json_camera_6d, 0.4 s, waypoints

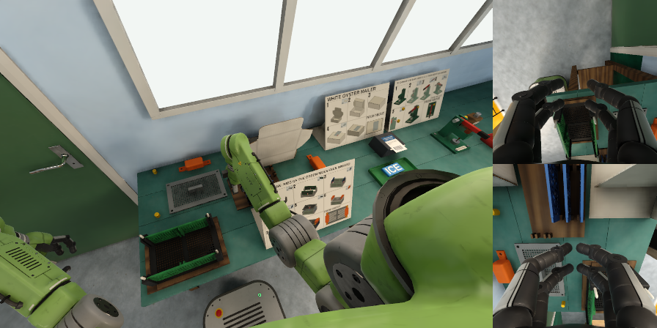R -39 93 814, -2 58 82, 34 77 -54, 5, tips 19 -11 146, 18 10 145, -18 10 145, -18 -10 145. L -554 290 595, 0 60 80, -16 -79 59, 34, tips 19 25 147, 18 -25 147, -18 -25 147, -18 25 147. Base. Head -20 53. Camera 1683, 0 -60 -80
{"right": {"position": [-0.039, 0.093, 0.814], "rotation": [0.939, -0.268, 0.214, 0.342, 0.772, -0.536], "gripper": 0.005, "thumb": [0.019, -0.011, 0.146], "index": [0.018, 0.010, 0.145], "middle": [-0.018, 0.010, 0.145], "ring": [-0.018, -0.010, 0.145]}, "left": {"position": [-0.554, 0.290, 0.595], "rotation": [-0.987, 0.129, -0.097, -0.161, -0.792, 0.589], "gripper": 0.034, "thumb": [0.019, 0.025, 0.147], "index": [0.018, -0.025, 0.147], "middle": [-0.018, -0.025, 0.147], "ring": [-0.018, 0.025, 0.147]}, "base": [0.000, 0.000, 0.000], "head": [-0.350, 0.931]}

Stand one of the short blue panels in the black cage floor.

{"right": {"position": [0.044, 0.035, 0.873], "rotation": [0.942, -0.272, 0.197, 0.335, 0.758, -0.559], "gripper": 0.010, "thumb": [0.019, -0.013, 0.147], "index": [0.018, 0.014, 0.147], "middle": [-0.018, 0.013, 0.146], "ring": [-0.018, -0.013, 0.147]}, "left": {"position": [-0.554, 0.290, 0.595], "rotation": [-0.987, 0.129, -0.097, -0.161, -0.791, 0.590], "gripper": 0.034, "thumb": [0.019, 0.026, 0.147], "index": [0.018, -0.025, 0.147], "middle": [-0.018, -0.025, 0.146], "ring": [-0.018, 0.026, 0.147]}, "base": [0.000, 0.000, 0.000], "head": [-0.350, 0.931]}
